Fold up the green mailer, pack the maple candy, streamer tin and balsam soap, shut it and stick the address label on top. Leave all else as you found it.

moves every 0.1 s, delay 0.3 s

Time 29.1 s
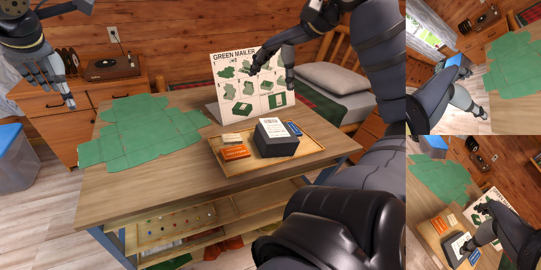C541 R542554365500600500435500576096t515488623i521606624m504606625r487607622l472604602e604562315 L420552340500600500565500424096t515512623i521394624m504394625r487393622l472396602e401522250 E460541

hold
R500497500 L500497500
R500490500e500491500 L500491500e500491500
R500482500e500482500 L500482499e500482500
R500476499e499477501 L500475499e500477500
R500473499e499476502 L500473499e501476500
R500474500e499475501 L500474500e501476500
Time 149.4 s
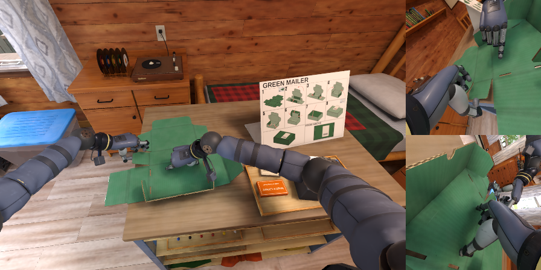C546 R476656355494592539402502480076t515486621i515609622m506544574r490541566l479539559e572602310 L430652365517598512419521446030t516484607i516422608m506456574r490460566l479461559e390590275 E488546

L517486504509501485500
L520488505509500485500
Ri506502499 L521490506509500485500
Rt504506501 L521492508507500489500
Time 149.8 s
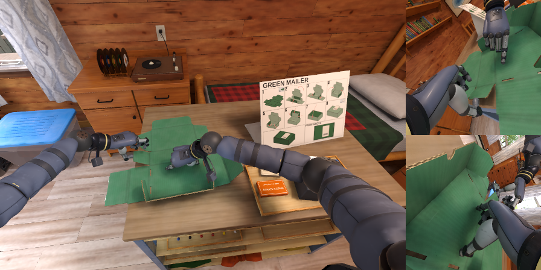C546 R476657355494592539402501480076t515486621i515609622m506544574r490541566l479539559e573602310 L433648366526595518421532448030t516484607i516422608m506456574r490460566l479461559e388593272 E488546

L523499509502500496500t500501500
Rt504506502i506501500 L525507511497500503500e509495514
Rt504507502 L525515513493500509500t499501500
L524520513491499512500t499501500
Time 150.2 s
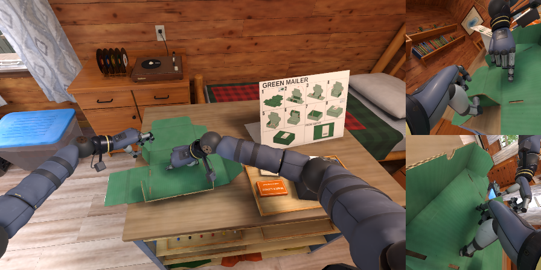C546 R476656355494592538402501481076t515486621i515609622m506544574r490541566l479539559e572602310 L442642367543585529429552453028t517482606i516422608m506456574r490460566l479461559e390599269 E487546

L523523511491500513500t499501500
L520525509492500512500t499501500
L516528507492500512500t499501500
L511525506494500510500
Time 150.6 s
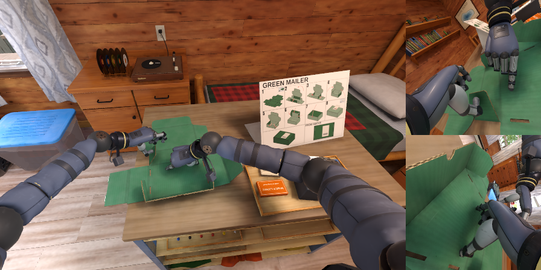C546 R476656354493592538402501481076t515485621i515608622m506544574r490541566l479539559e572602310 L453646370534591523424541450029t517483607i516422608m506456574r490460566l479461559e396596277 E488546

Ri505501500 L504514505t500501500
L499506504499499501500
Ri506500500
Ri506500500 L499506503
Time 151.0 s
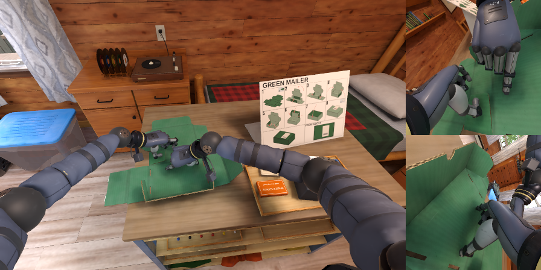C546 R476656354494592538402501481076t515485621i515609622m506544574r490541566l479539559e572602310 L460656372518598513418522447030t516484607i516422608m506456574r490460566l479461559e404593285 E488546

hold
Ri506500500
L496501502500501498500
Ri506500500 L489489500502501494500t501502500
